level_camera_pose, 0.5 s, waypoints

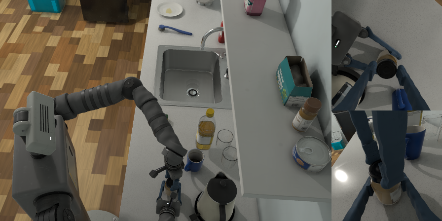R 64 1303 609, 12 41 91, 99 0 -13, 55. L 62 1240 602, 0 100 0, -35 0 94, 49. Camera 1338, 2 78 63, 100 -3 0
R516826402512541591599500487055 L516810400500600500465500594049

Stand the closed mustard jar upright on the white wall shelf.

R516826402508541591600500491045 L516811401500600500474500597039
